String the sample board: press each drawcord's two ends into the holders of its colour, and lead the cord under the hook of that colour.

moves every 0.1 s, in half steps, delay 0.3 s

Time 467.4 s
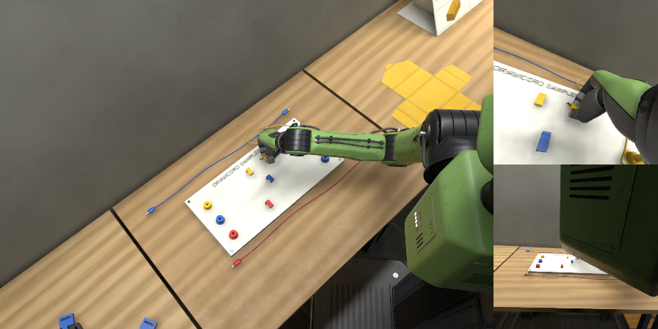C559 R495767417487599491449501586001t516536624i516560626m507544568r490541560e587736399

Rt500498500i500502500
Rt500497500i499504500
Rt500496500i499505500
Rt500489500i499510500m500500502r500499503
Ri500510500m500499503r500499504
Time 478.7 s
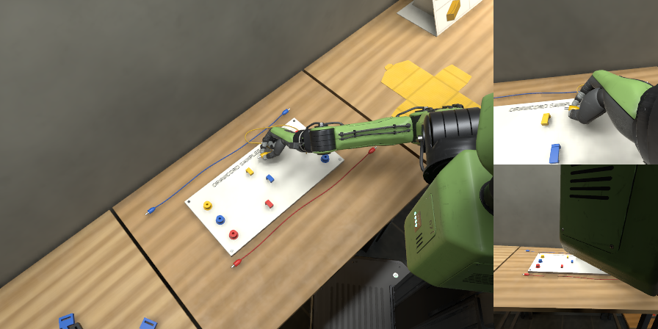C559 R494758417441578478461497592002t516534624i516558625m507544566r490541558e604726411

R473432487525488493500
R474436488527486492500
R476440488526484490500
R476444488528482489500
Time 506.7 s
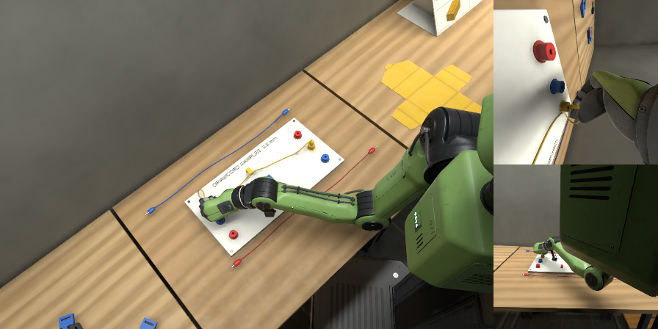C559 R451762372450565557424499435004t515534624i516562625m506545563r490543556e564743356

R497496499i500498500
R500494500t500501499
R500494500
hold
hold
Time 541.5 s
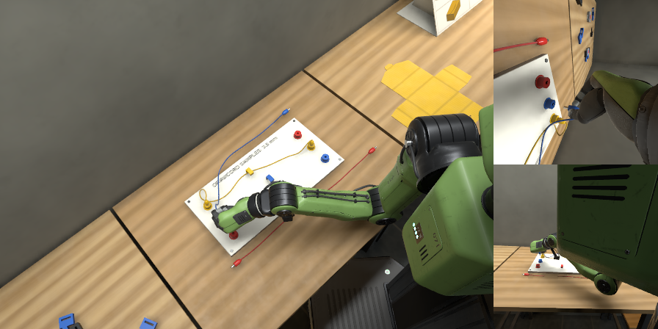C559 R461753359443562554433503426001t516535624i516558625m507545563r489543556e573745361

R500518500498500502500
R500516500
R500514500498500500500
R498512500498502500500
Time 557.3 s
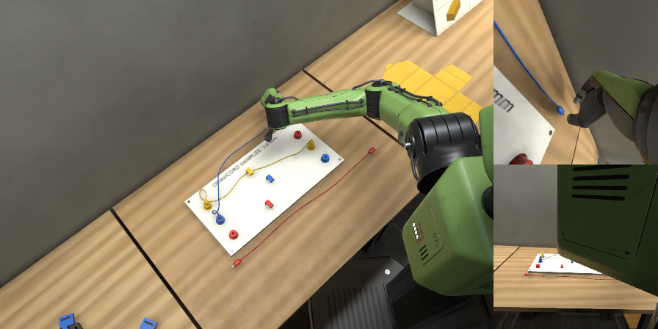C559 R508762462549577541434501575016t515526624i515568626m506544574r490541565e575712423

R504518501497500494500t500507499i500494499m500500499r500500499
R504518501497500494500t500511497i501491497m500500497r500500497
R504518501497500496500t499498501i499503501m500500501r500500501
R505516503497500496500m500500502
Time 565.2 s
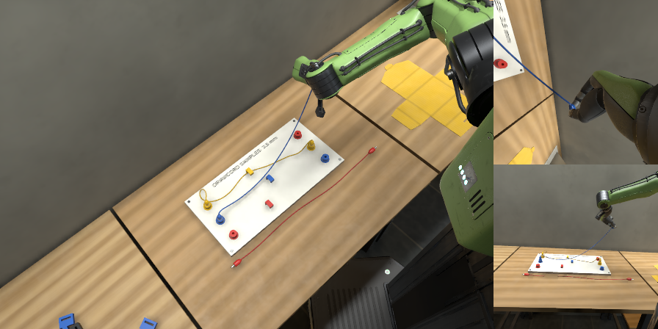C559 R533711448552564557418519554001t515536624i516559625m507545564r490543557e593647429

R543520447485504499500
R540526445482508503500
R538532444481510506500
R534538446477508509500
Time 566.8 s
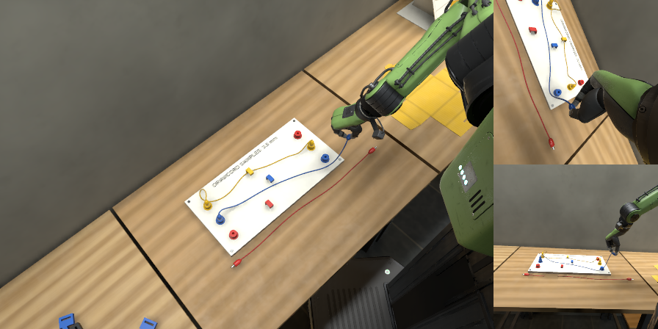C559 R554738414527596507407524529000t515537624i516559625m507545563r490543556e613637428

R496518499471508516500
R494516501472512516500
R494516501475514517500
R494516501475514517500
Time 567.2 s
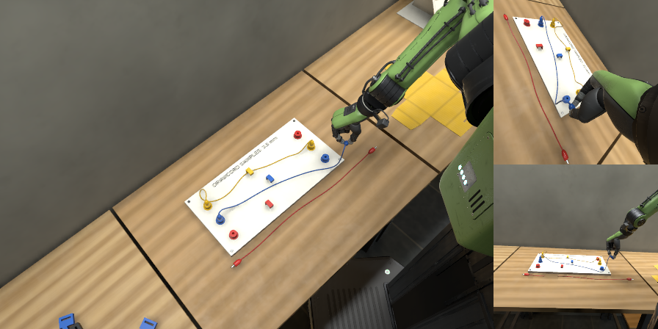C559 R553743413515597481405519524000t515537624i516558625m507545563r490543556e612634429

R494514501477516517500
R492514502479516516500
R491514504481516516500
R491512504481516516500
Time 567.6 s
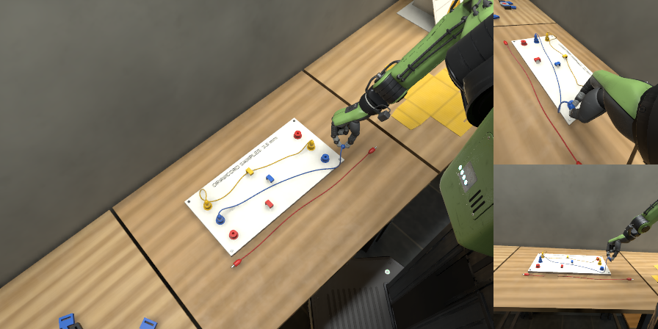C559 R551746413501593462406513531000t515537624i516558625m507545563r490543556e616639425

R491512504481516516500
R489512504483516516500
R489512506483516516500
R489510506483514516500
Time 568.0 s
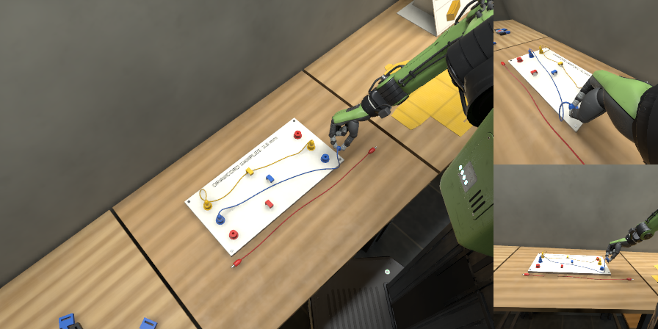C559 R549749414487586451408508539000t515537624i516558625m507545563r490543556e618645421

R489510506485514515500
R487510507486512513500
R485508509486512513500
R485508509486512513500
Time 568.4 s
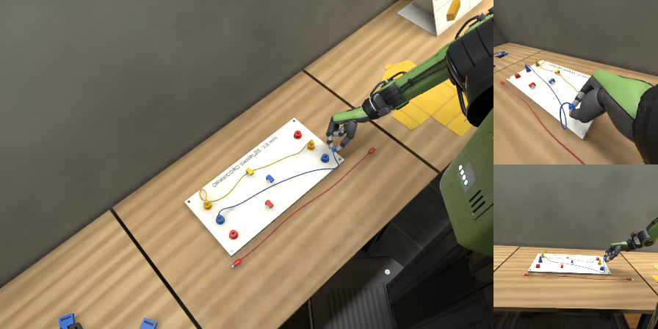C559 R547751415471576441412504548000t515537624i516558625m507545563r490543556e618653416

R485506507488510513500
R491504504493506507500
hold
hold
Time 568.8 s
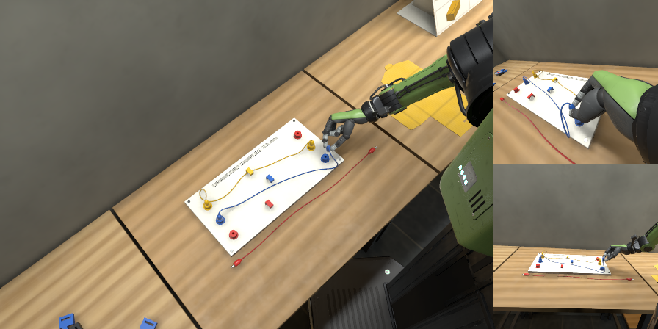C559 R543753417458565436417501556000t515537624i516558625m507545563r490543556e614662410

hold
R502506500500502500500
R502512500500506500500
R502516500500506500500
R502516502500506500500
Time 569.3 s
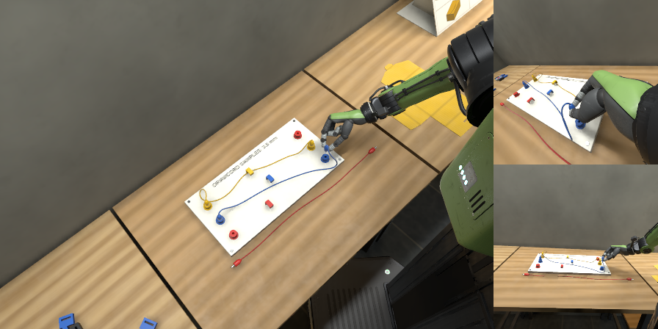C559 R543753417457564436418501557000t515537624i516558625m507545563r490543556e614662410

R502518502500506500500
R502518500502506500500
R500516500502506500500
R500514500
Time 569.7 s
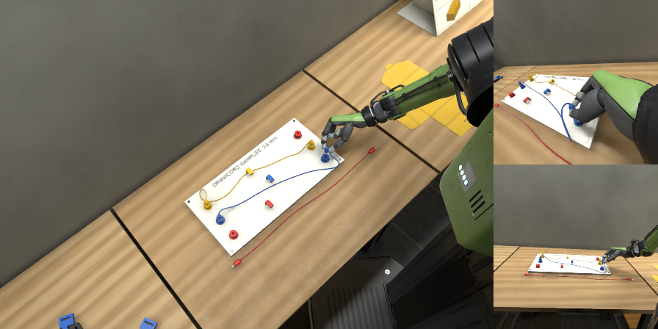C559 R543756418454563438420501560000t515537624i516558625m507545563r490543556e613665407

hold
R500502500500502500500
hold
hold
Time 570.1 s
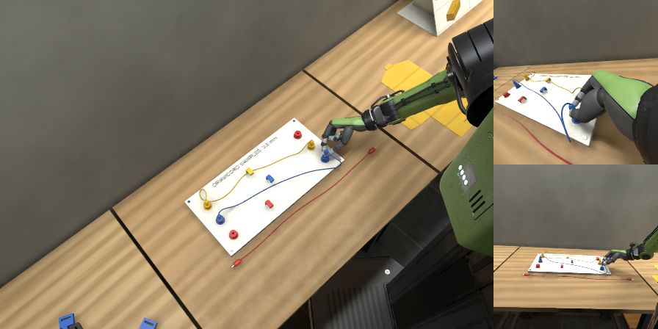C559 R543760418452564440422501563000t515537624i516558625m507545563r490543556e612668404

hold
hold
hold
R500498500500500502500
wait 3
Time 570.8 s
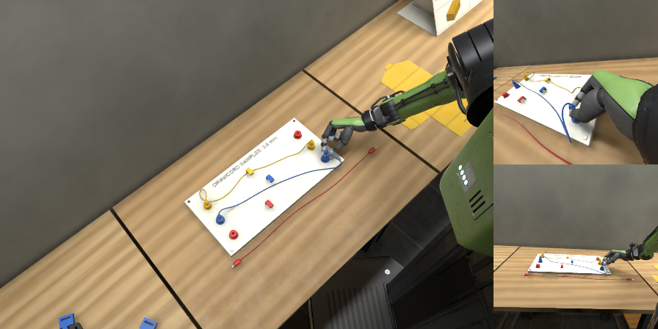C559 R543760418452564440423501563000t515537624i516558625m507545563r490543556e611669404

R500500498
hold
R500502498
R500504498500502500500
R502504500
R502504500500502500500
R500504500
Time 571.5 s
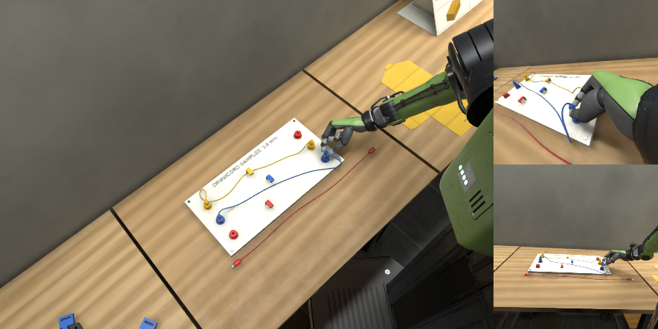C559 R543760418451563440423500563000t515537624i516558625m507545563r490543556e611669404

R500504498
hold
R500500500t499496502i499504502m499499512r500497510
Rt499498502i499503502
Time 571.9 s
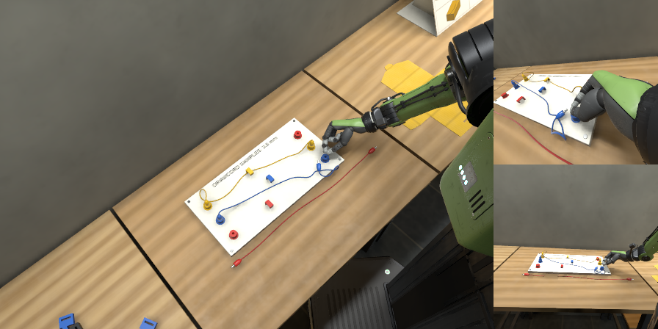C559 R543761418450563441423500564000t516542622i517553623m507545562r490543556e610670403

Rt500499502i500501502
Rt500503501i500498501
Ri500496500
Rt500502499
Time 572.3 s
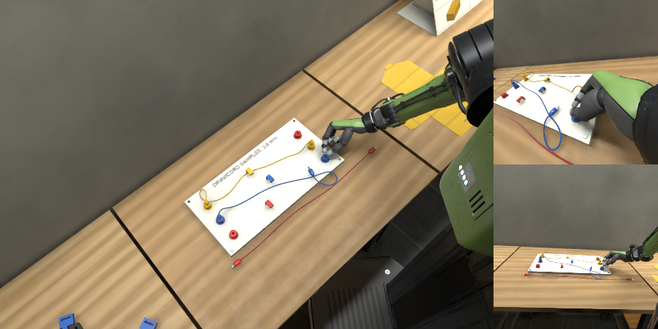C559 R543761418450563441423500564000t515540624i516556625m506544573r490540565e610670403

Rt501508497i501492497m500500499r500501499
Rt501513495i502487495m500500497r500500497
Rt502516494i503486494
R500498500t502515495r500500498
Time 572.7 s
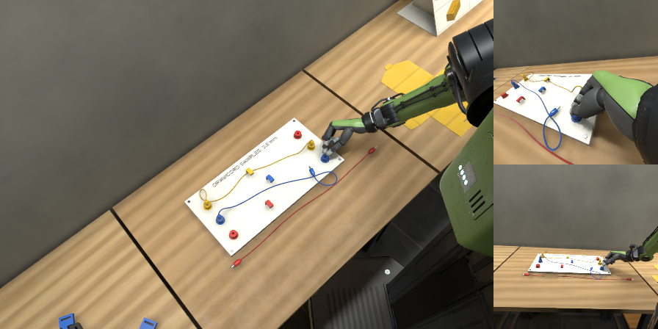C559 R543761418450563441423500564000t515541625i516554626m506544574r490540566e610670403

R500484500504494499500t502510496i502490496
R502470500508486500500t501500499i500498499m500500502r500500502
R501466496510482500500t500494500i498504500m500500503r500500503
R498468492512482500500t500494500i499504500
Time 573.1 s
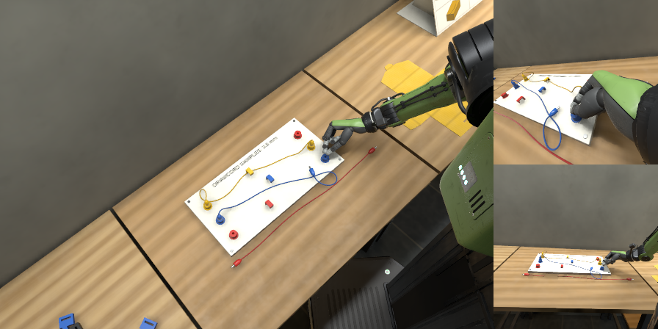C559 R543760418452564440422500563000t515543624i518553625m506544571r490540563e611669404

R496470491514480499500t500494500i499505500
R494472491516480499500t500495500i499505500
R494476491518480498500
R494480491520480498500t500496500i499504500
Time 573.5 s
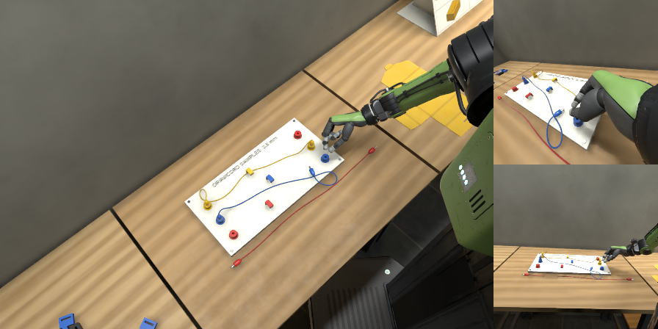C559 R543753416461570440414495551000t515537624i517557625m506544574r490540566e615662410

R494482491520480500500
R494482491520480500500t500497500i499503500
R494484491522480500500
R494484489522478500500t500497500i499503500
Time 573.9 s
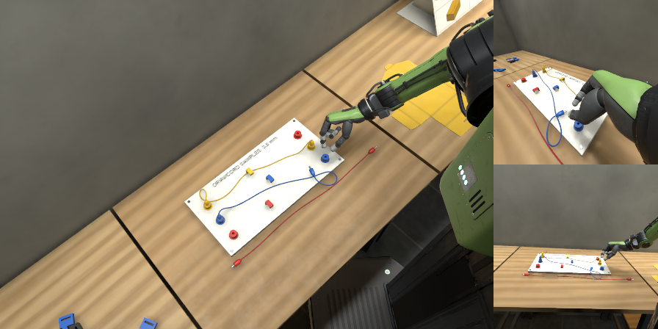C559 R542749415470578445408490538005t515533624i516561625m506544574r490540566e616657414

R494484489524478499500
R493486487524478499500t500497500i500504500
R494486489524478499500
R494488489524478499500t500497500i500504500
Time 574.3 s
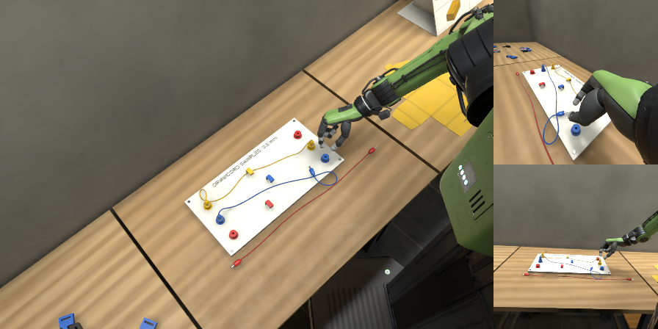C559 R541746412478586454403486520009t515530624i515563625m506544575r490540566e616651418

R493488487524480499500
R493488485523480502500t500497500i499503500
R493488485523480502500
R493490485524480499500i500501500
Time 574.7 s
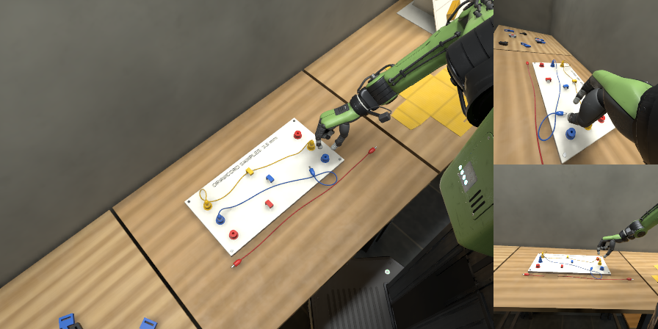C559 R539743410486594468401485501014t515527624i515567625m506544575r490540566e614646422

R491492483524480499500
R489492484524482499500
R489492484525486501500
R489494484525488501500
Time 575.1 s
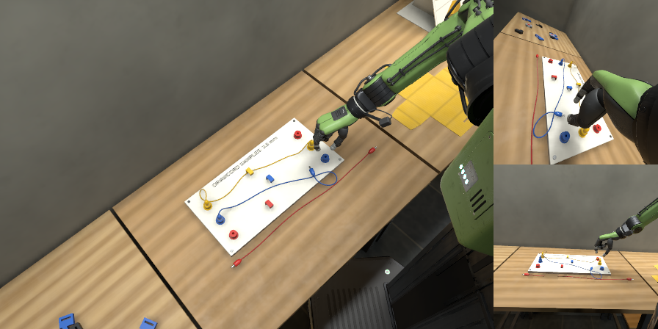C559 R538741407489598484402486483017t515525624i515569625m506544575r490540566e614643424

R488496480527490501500
R488498480526492499500
R488498480524494497500
R486500480522496498500
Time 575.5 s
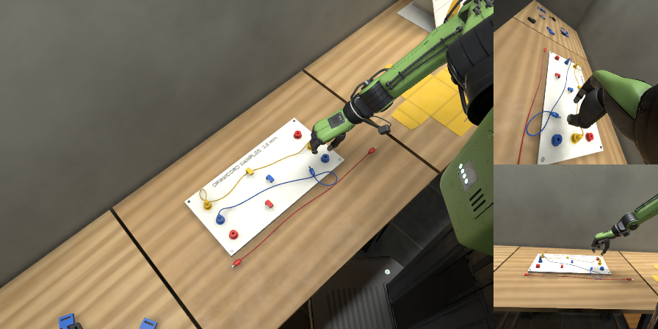C559 R535740403489599505405491469017t515525624i515569625m506544574r490540566e615645423

R484502481520500496500
R484502483518502497500
R491500487511500496500
hold
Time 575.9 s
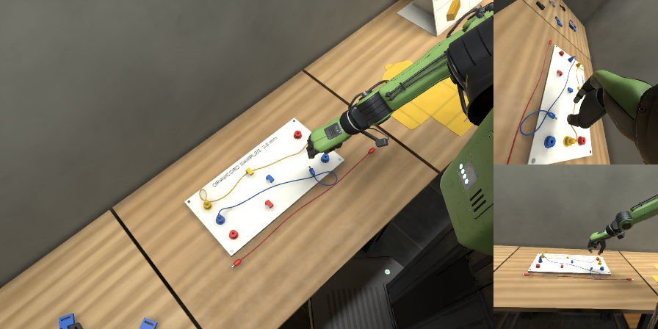C559 R532740399491597522406498466017t515525624i515569625m506544574r490540566e617652416

R500500500500500500500
hold
hold
hold
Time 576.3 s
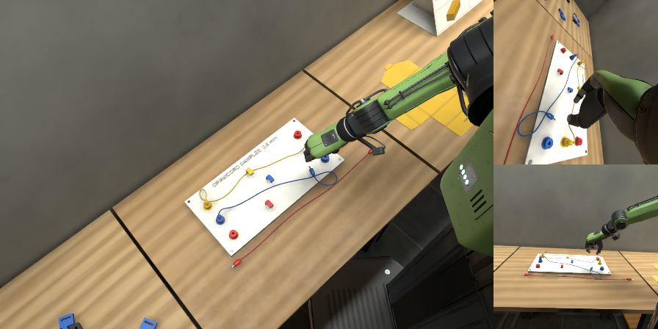C559 R531740398492596527406502466017t515525624i515569625m506544574r490540566e618656413

Rt500498501i499502501
Rt500491502i499511502
Rt500479502i499522501
Rt501471499i500531498
Rt501472497
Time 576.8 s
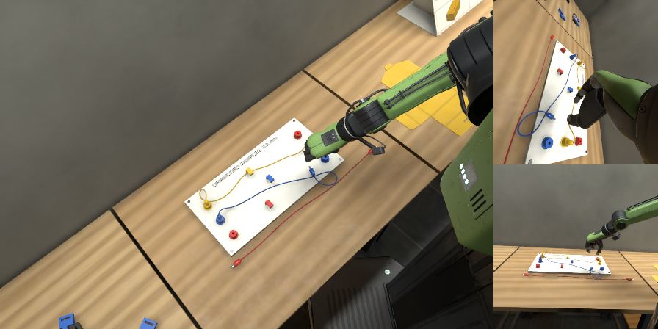C559 R531740398492596527406502467018t515524624i515569625m506544574r490540566e618656413

Ri501515497
hold
hold
hold
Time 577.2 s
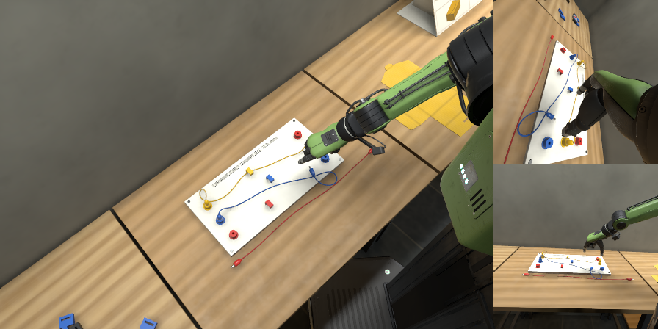C559 R531740398492596526406502467061t515496625i515600625m506544574r490540566e618656413

R500504500e498506502
R500518500e498518502
R500534500e500534500
R498546498e501546494
R498552498e502552491
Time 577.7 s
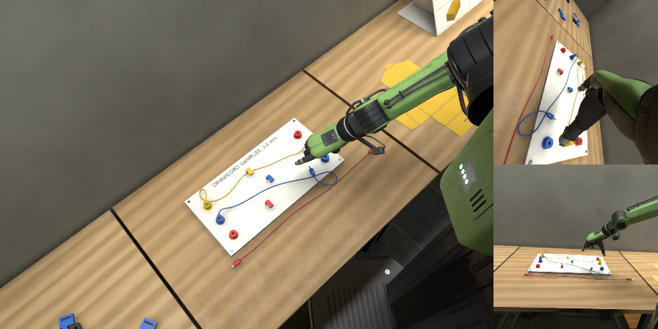C559 R531740398492596526406502467073t515487623i515606624m506544574r490540566e618656413

R500550500e501550494
R500544500e500544498
R500536500e499536506
R500522498e496524513
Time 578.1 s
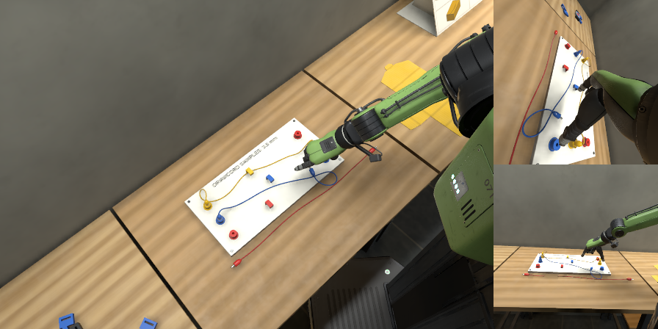C559 R531751398492596527406501467073t515487623i515606624m506544574r490540566e618668412

hold
R500500500
hold
hold
